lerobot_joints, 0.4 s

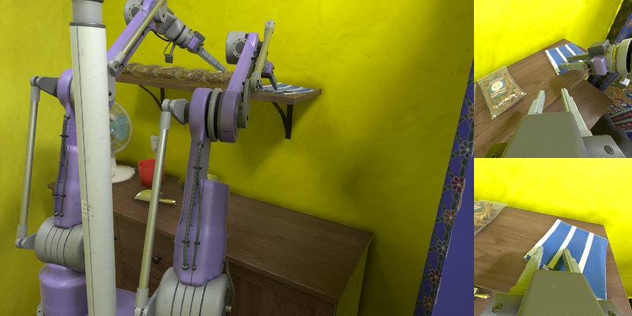R joints -23 21 66 -22 30 25, 681 56 1327, 83 16 -53, 18 -98 0, 40. L joints 16 13 53 48 58 -67, 586 191 1385, 64 -45 -62, -57 -82 0, 34. Torso joints 327. Camera -427 -512 1508, 80 50 -34, 53 -85 2
{"right_j1.pos": -22.5, "right_j2.pos": 20.7, "right_j3.pos": 66.3, "right_j4.pos": -22.4, "right_j5.pos": 30.0, "right_j6.pos": 24.8, "right_grip.pos": 50, "left_j1.pos": 16.3, "left_j2.pos": 13.5, "left_j3.pos": 53.4, "left_j4.pos": 48.2, "left_j5.pos": 57.6, "left_j6.pos": -67.5, "left_grip.pos": 42, "t1.pos": 326.9}

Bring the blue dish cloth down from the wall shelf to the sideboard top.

{"right_j1.pos": -16.9, "right_j2.pos": 14.7, "right_j3.pos": 68.8, "right_j4.pos": 8.1, "right_j5.pos": 28.0, "right_j6.pos": -11.3, "right_grip.pos": 50, "left_j1.pos": 16.3, "left_j2.pos": 13.5, "left_j3.pos": 53.3, "left_j4.pos": 48.2, "left_j5.pos": 57.6, "left_j6.pos": -67.4, "left_grip.pos": 42, "t1.pos": 326.8}
